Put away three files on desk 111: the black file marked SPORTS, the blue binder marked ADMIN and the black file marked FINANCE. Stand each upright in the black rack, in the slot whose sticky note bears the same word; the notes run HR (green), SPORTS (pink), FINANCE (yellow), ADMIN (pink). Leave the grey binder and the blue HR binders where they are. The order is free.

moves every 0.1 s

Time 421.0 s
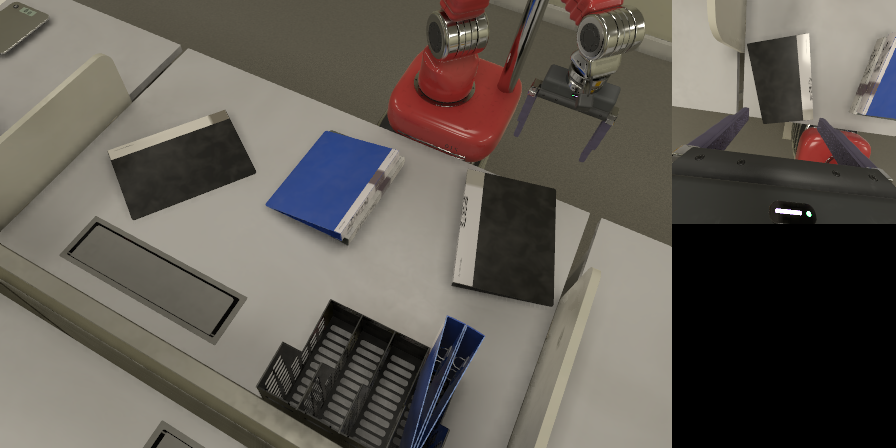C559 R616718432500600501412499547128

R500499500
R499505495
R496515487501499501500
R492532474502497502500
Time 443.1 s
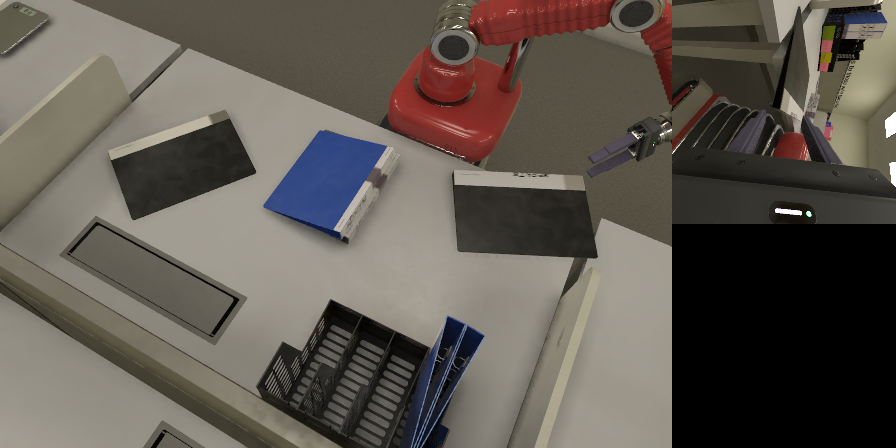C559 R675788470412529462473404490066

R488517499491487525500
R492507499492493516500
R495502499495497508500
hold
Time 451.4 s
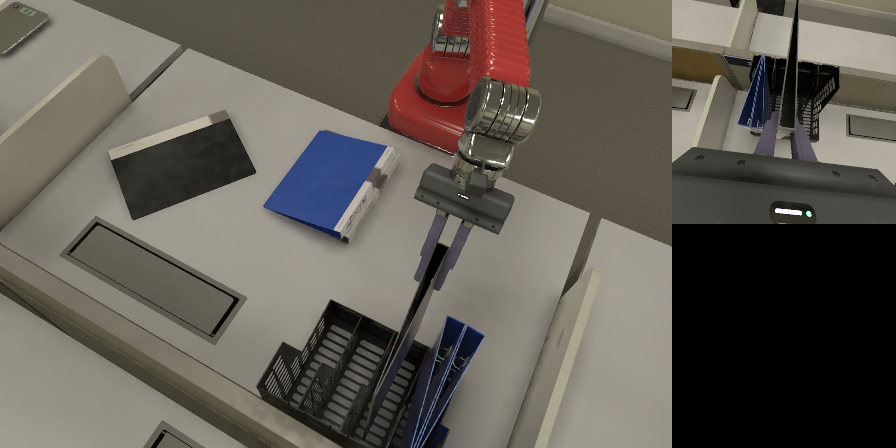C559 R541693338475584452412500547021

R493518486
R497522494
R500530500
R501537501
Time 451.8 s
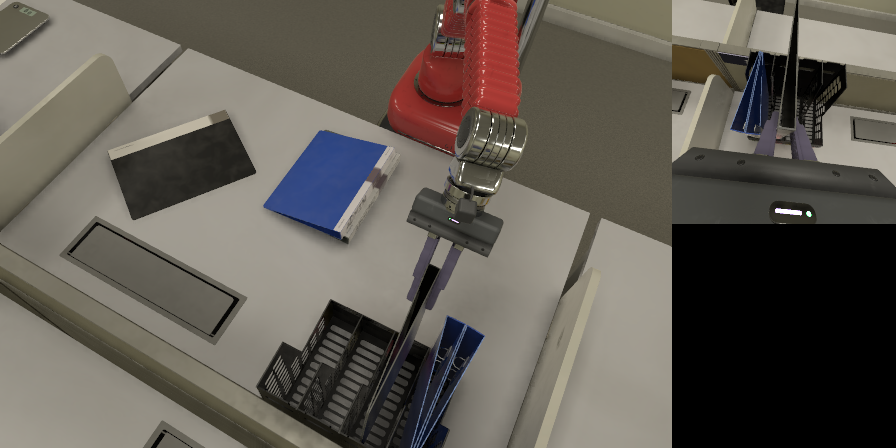C559 R540704336474583451412500547021

R501544501
R501547501
R500544502
R501535502
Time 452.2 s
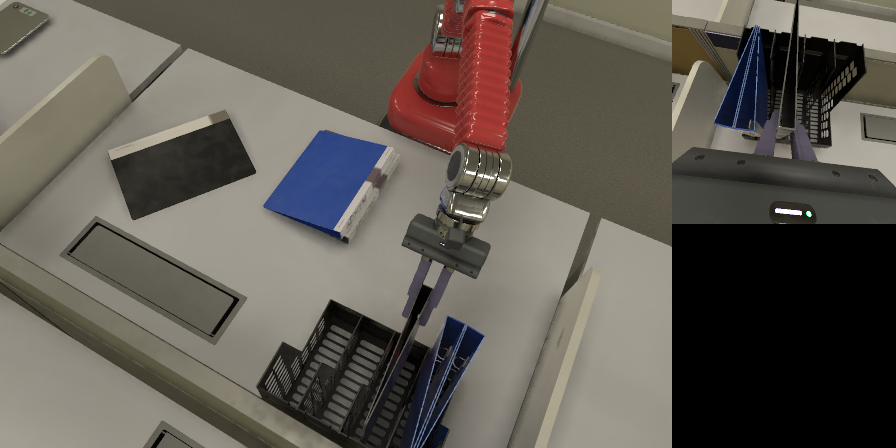C559 R540723336474583451412500547021

R501521501
R501510500
R500502501
hold
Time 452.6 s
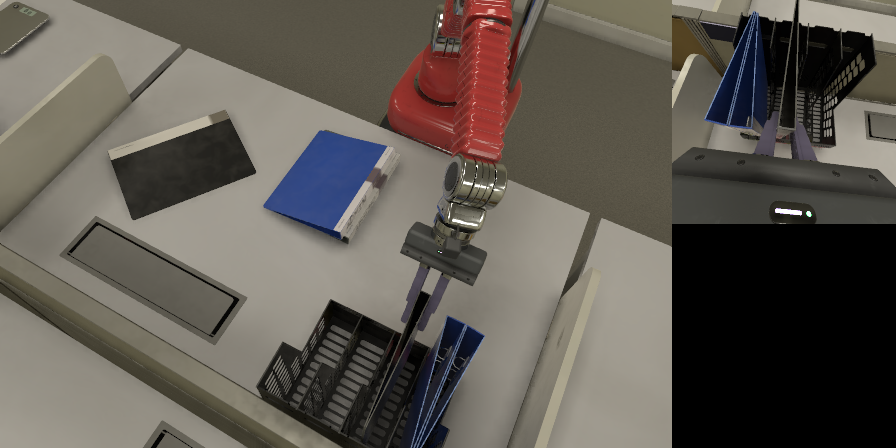C559 R540728336474583451412500547021

hold
hold
R500499500500500500515
R500499500500500500508
hold
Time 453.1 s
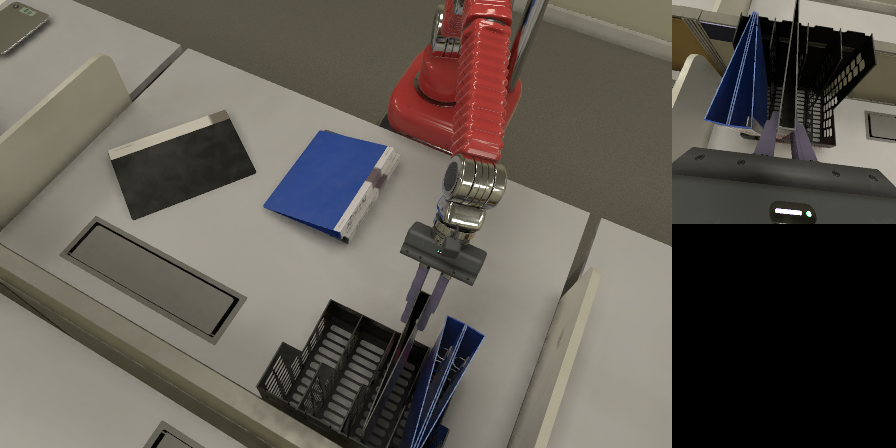C559 R540728336475584451412500547021

hold
hold
hold
R500497501500500500509
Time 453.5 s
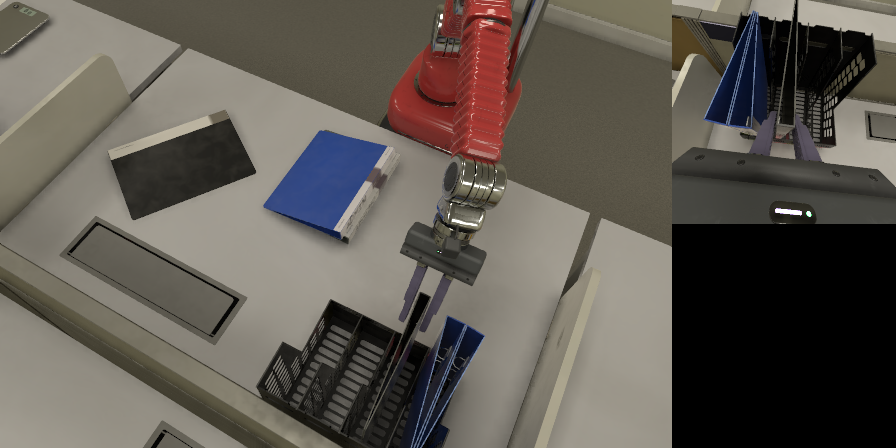C559 R540728336474583451412500547029

R501493503
R503487507
R507476513
R510468519
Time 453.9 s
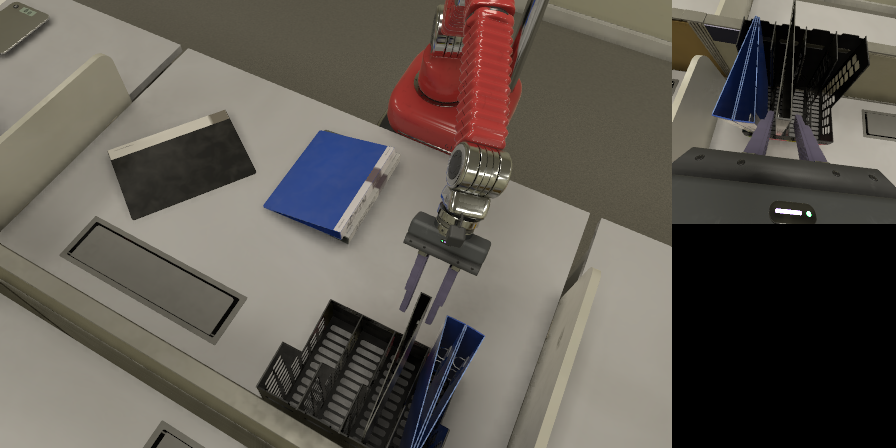C559 R542722340474583451412500547038

R509463526501501499500
R503465533502502498540
R488480545506504495540
R472498555509506493540
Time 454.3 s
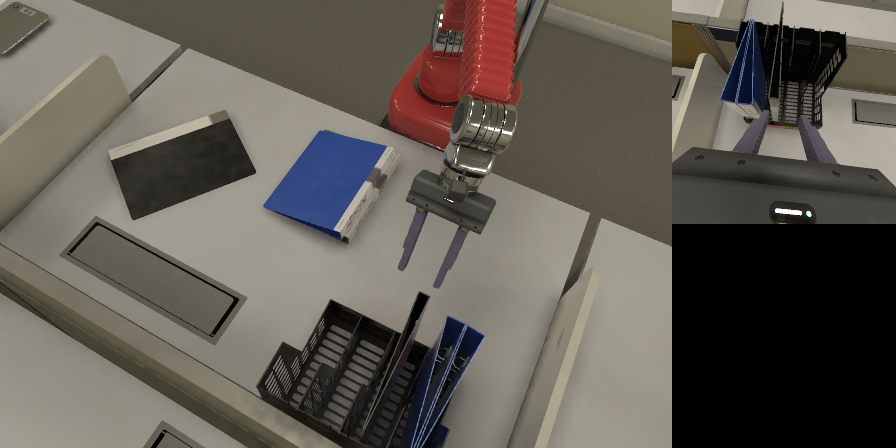C559 R540712354476587456413502550060

R458515559511507491540
R453523560511508491540
R449528560511508492540
R449528560511508493540
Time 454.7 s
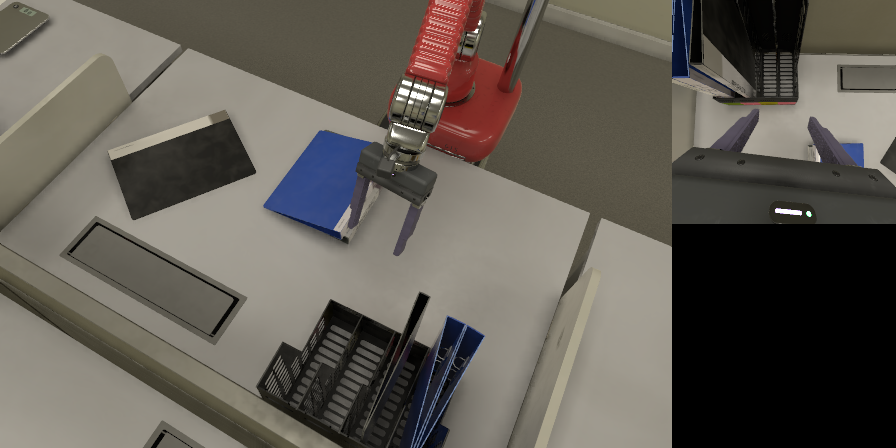C559 R521721378483594471419504559096

R448529560511508494537
R448528559510508496500
R448528559510508497500
R448528560509507498500
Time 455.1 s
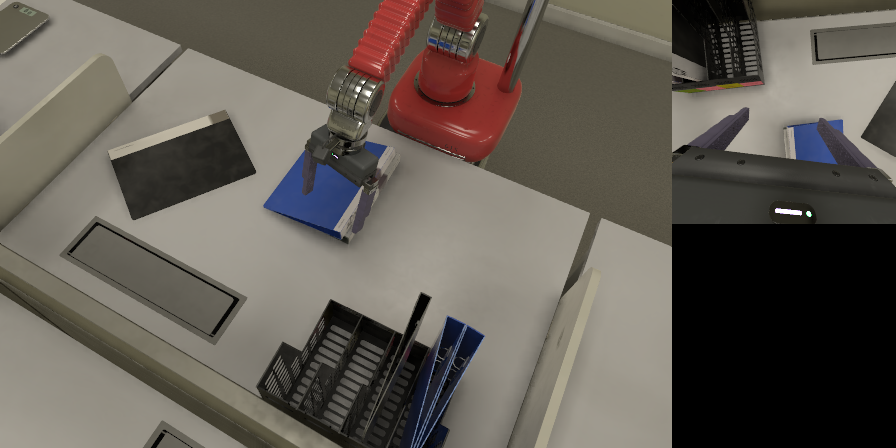C559 R501733401487598485426500568128

R449528560509507498500
R450527561509507499500
R451528561509506499500
R452529562508506498500
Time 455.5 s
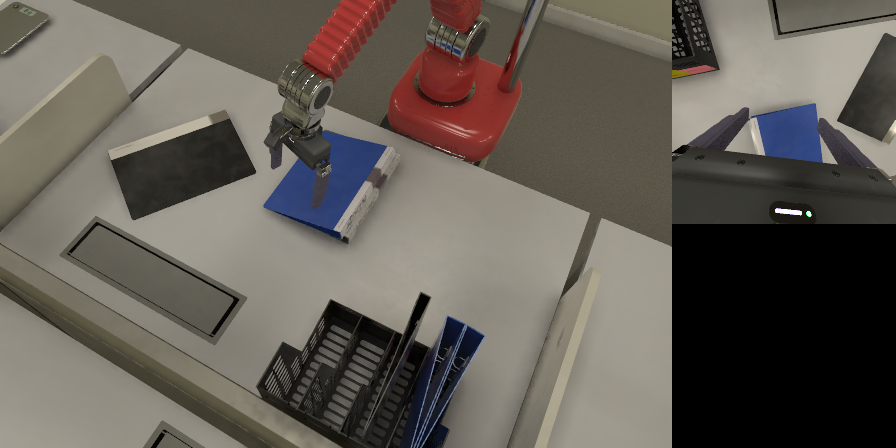C559 R481745425489599497432494573128

R453528563508506498500
R454527563507507498500
R455527563506507498500
R456528564504507497500
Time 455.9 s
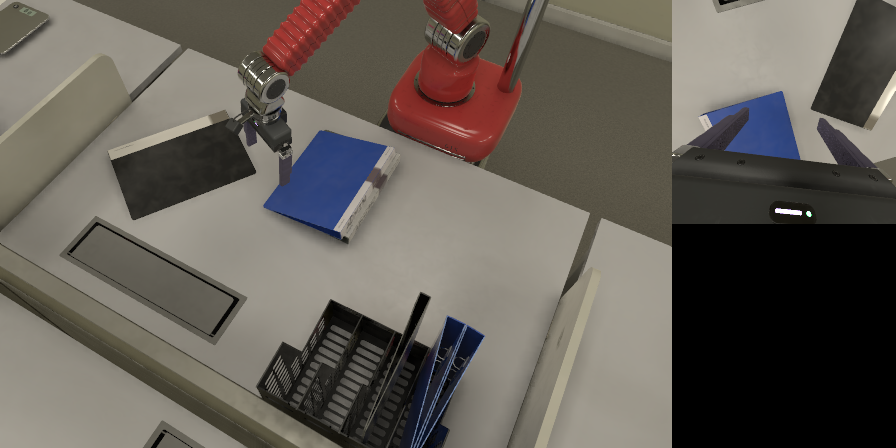C559 R462756449493600506439491579128

R457528564503507497500
R457528564502507498500
R456527562501507499500
R456527562500507500500
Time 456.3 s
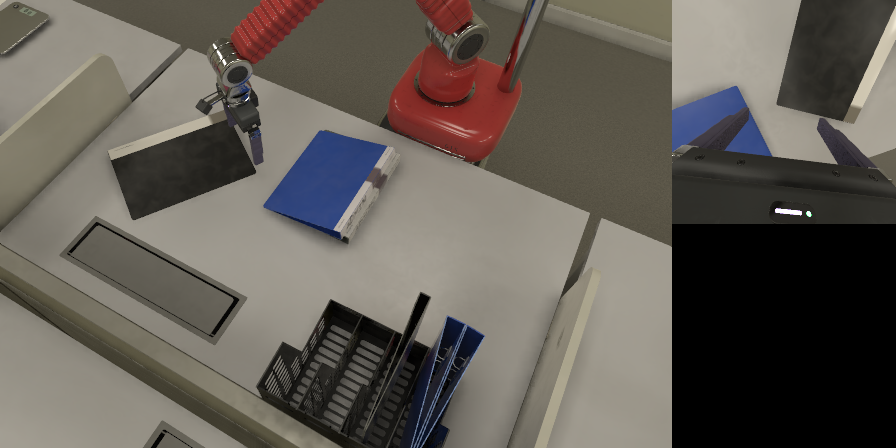C559 R445768474498600508447492584128

R457529561500507500500
R459530556499507501500
R468526543499505502500
R479518528500503503500
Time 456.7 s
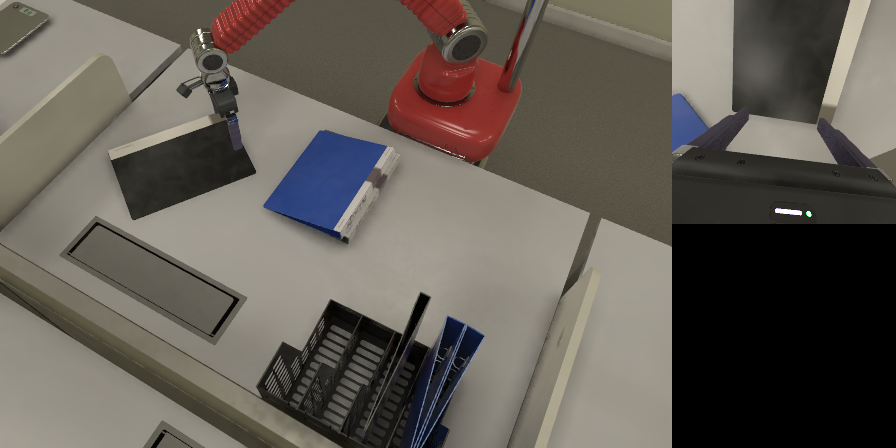C559 R431778493498600506453494588128

R489510514
R494504506
hold
hold
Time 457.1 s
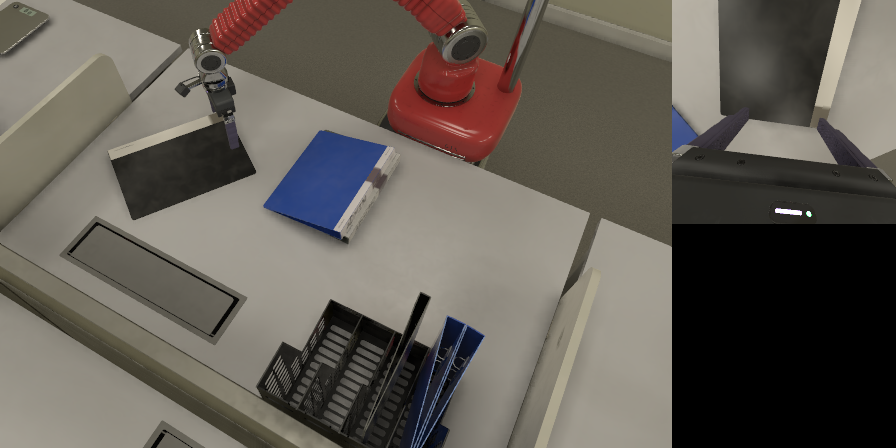C559 R428781497497600507454492589128

hold
hold
hold
R504505498
R507512496
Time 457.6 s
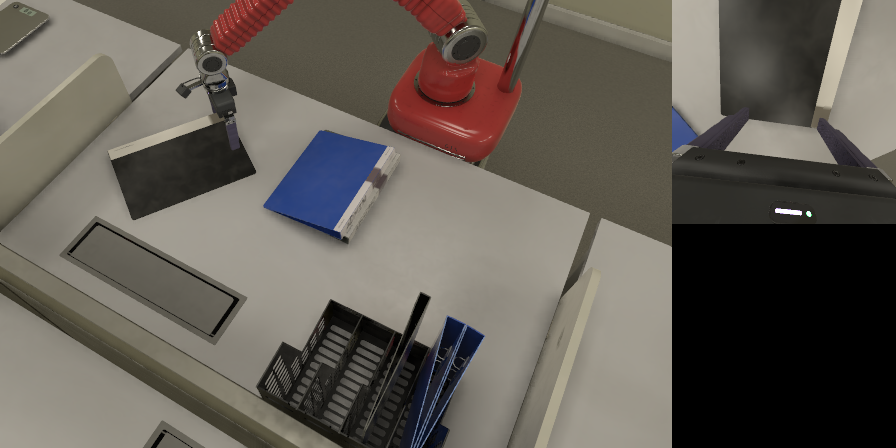C559 R429783496496600507454492589128

R509522495
R508527496500501500500
R505527498
R504521501
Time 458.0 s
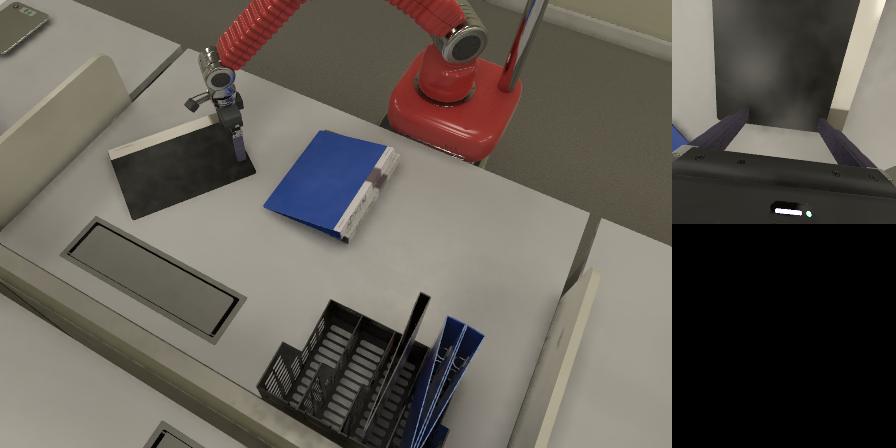C559 R432793495497600507455492589128

R506512509500501500500
R512509518500503500500
R521509532501505500500
R528509541501507500500
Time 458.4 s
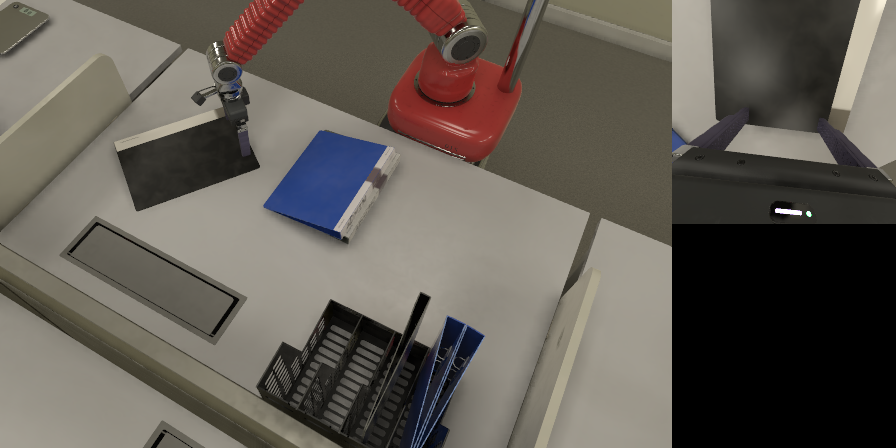C559 R436793502496600506459493591128

R533509548501509499500
R535509550501510499500
R535510550501510499500
R535510550501509499500
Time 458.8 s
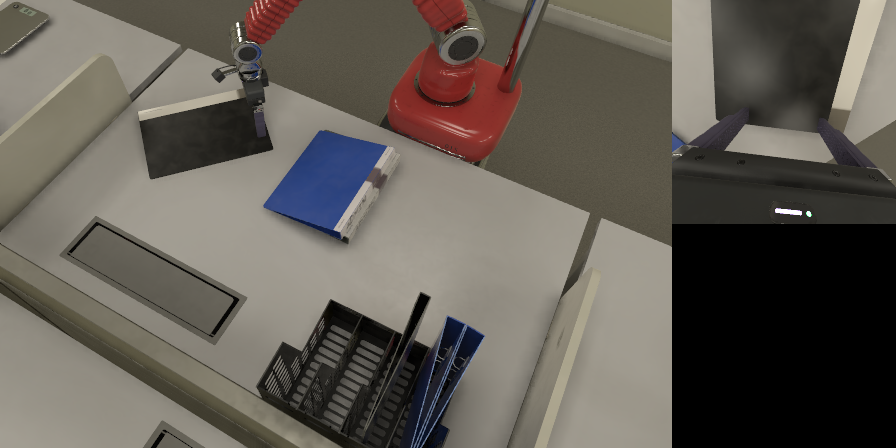C559 R446793518497600506470493595128

R535510550501508499500
R536510550501508499500
R535510550501508499500
R534508548501507499500
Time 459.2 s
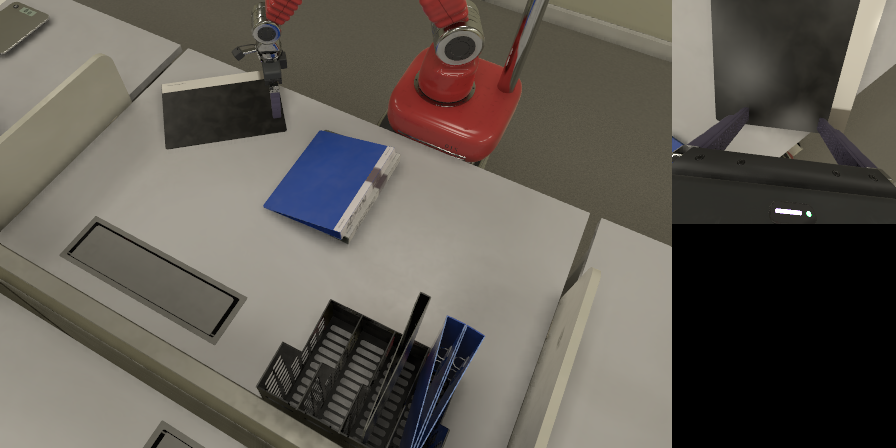C559 R459793539498600507481493598128

R529500540501506499500
R521489531502503500460
R510474528504496505460
R502463531507487511460
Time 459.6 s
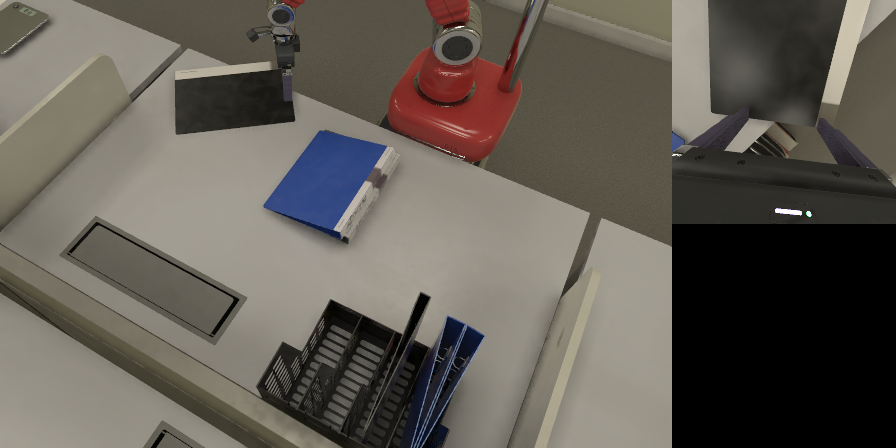C559 R466787552494599509481489598128

R496464542512475518500
R492470552516466524500
R489475554518462526500
R488478550517461525500
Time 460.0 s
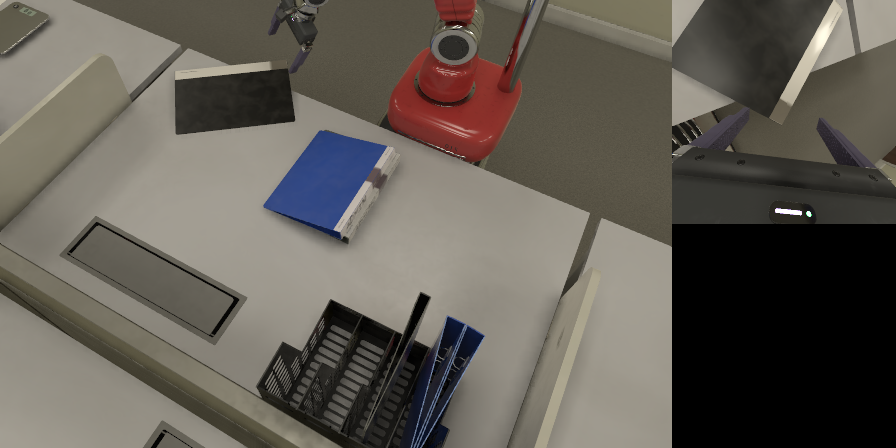C559 R462777571457589517448460576122

R488485545516463522460
R489489544514465520460
R491496540513467520460
R496504531510467521467
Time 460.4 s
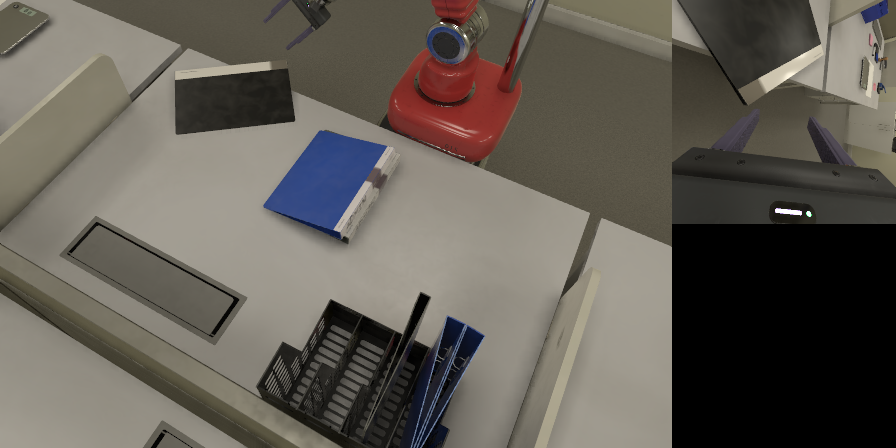C559 R458775586429570502435433536086

R499509523508468522500
R502511514505470523500
R504512505503472524500
R506512500501473524500
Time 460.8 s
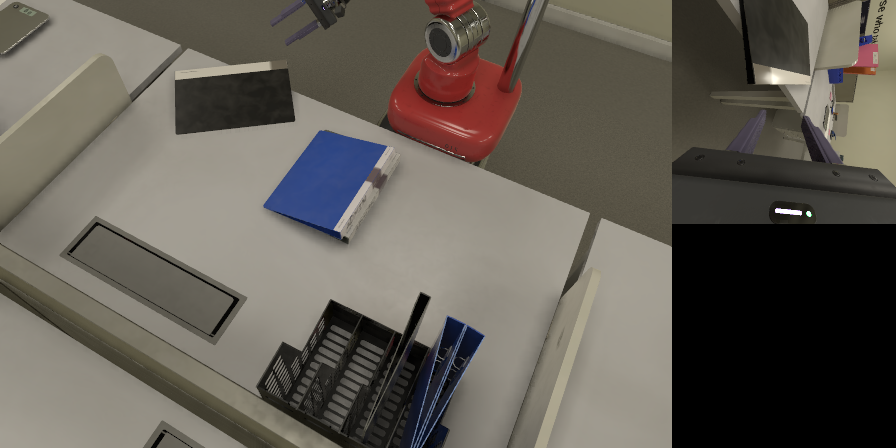C559 R459780591415546472451413507066

R506513497499475524500
R506515495498476523500
R506518491498477522500
R506520489498477521500
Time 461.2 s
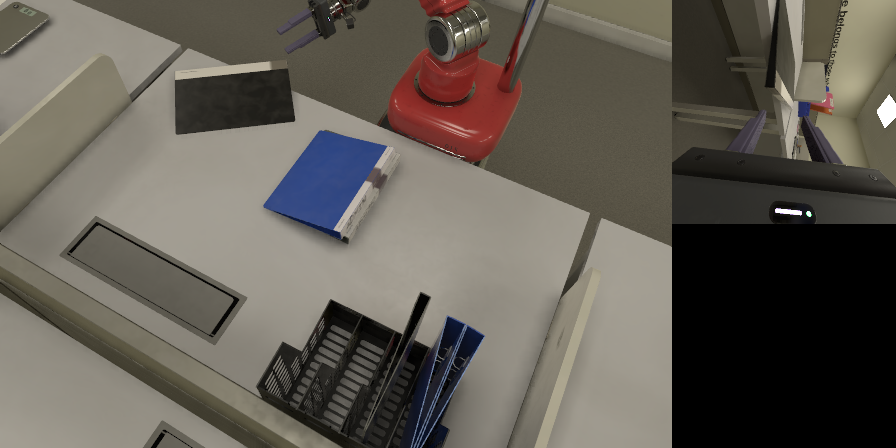C559 R461786589419518444479402498066

R506520487497479519500
R507517488497482515500
R506511490497487510500
R504506494498493506500
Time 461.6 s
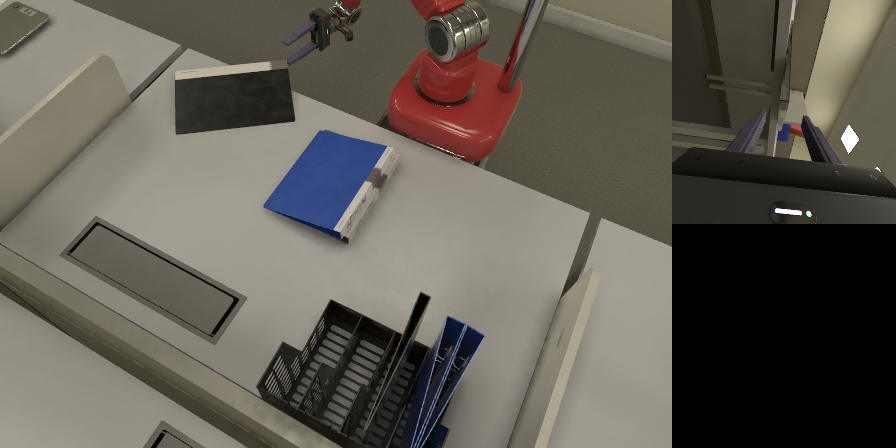C559 R464793585432501426498400500066

R501502497499497503500
hold
R500498499
hold
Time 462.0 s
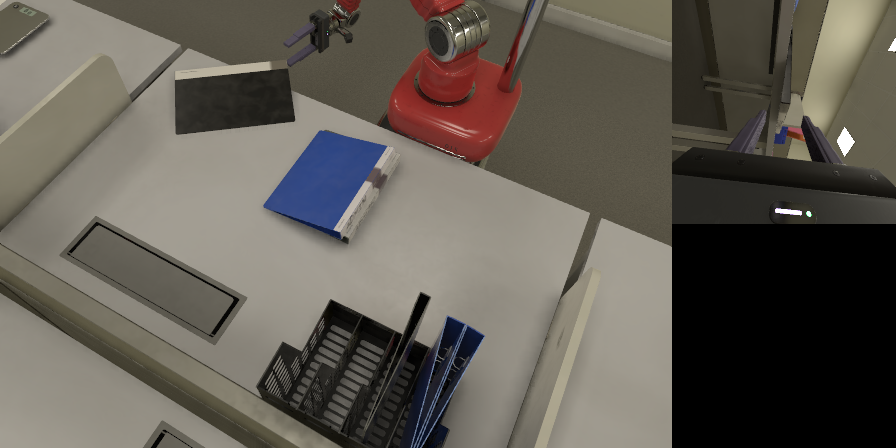C559 R464793584433500425500400500066

hold
R495499495500500500479
R489499488
R482499480500501500500
